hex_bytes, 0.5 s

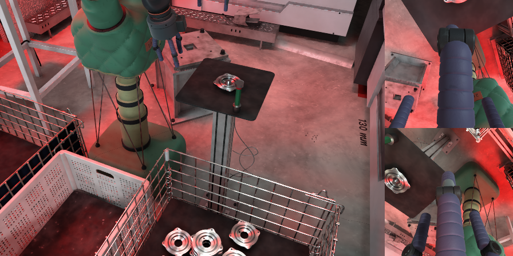R -59 563 933, 18 98 13, -61 21 -76, 61. L 85 531 1238, 0 100 0, -39 0 -92, 102. Camera 1696, 0 68 74, 100 0 0

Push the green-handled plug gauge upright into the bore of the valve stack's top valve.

A764B0ACBA56913B3E6607FC802748800800800001
